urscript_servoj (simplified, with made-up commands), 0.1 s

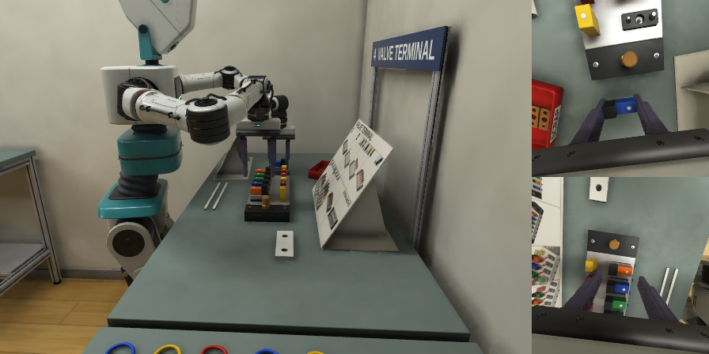R joints 81 55 -74 120 90 -100 -12, 387 -225 126, 0 0 -100, -97 23 0, 72. L joints 97 22 -112 82 -81 72 -46, 517 115 38, 0 0 -100, -97 22 0, 56. Torso joints 382. Base. Camera 245 -1237 454, 15 94 -32, 99 -16 -1
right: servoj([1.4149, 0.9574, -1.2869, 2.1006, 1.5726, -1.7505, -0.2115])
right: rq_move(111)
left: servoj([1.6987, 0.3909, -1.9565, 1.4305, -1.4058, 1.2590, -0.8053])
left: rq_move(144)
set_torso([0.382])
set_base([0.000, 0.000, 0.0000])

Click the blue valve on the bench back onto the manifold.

right: servoj([1.4147, 0.9582, -1.2869, 2.1010, 1.5725, -1.7501, -0.2119])
left: servoj([1.7695, 0.3866, -1.9137, 1.4715, -1.3595, 1.3325, -0.7687])
left: rq_move(165)
set_base([0.000, 0.000, -0.0003])
